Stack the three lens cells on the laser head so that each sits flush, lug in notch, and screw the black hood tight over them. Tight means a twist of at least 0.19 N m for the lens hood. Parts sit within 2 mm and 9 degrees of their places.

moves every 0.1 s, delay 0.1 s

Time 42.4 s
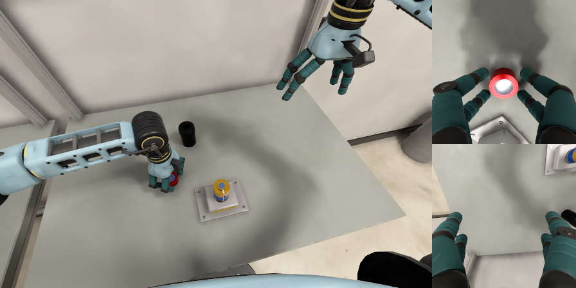C553 R554568341500600500401500484112t519434631i519566631m481566631r481434631e607537290 L465632315500600500534500594043t518530631i519471631m481471631r481529631e398570279

L499500499t500488500i500512500m500512500r500488500
Lt500488500i500512500m500512500r500488500
Lt500496499i500506499m500506499r500493499
Lt500492497i500513495m500514495r500486495
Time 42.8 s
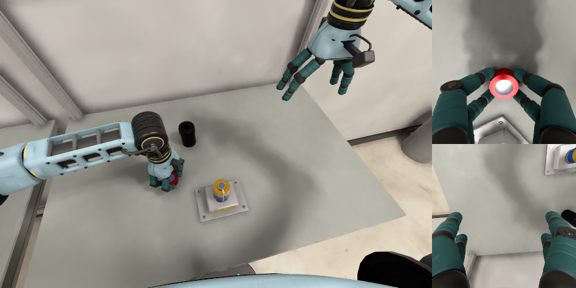C553 R554568341500600500401500484112t519434631i519566631m481566631r481434631e607537291 L465632315500600500534499594024t518520632i519480631m481479631r481521632e398570279

Lt500486494i500522491m500522490r500477490
Lt500485494i500522490m500523490r500476489
Li500521491
hold
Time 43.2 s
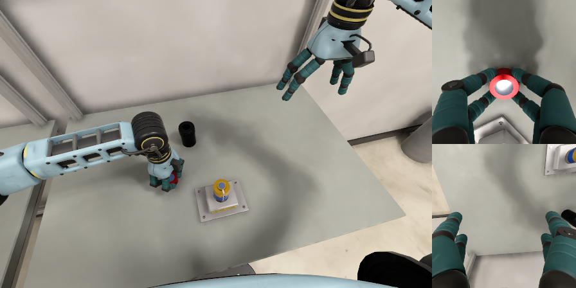C553 R554568341500600500401500484112t519434631i519566631m481566631r481434631e607536290 L465632315500600500534499594019t519518630i519482630m481482630r481518630e398570279

Lr500479491
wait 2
L500494499
L501487498500499500500
L508472496500495500500
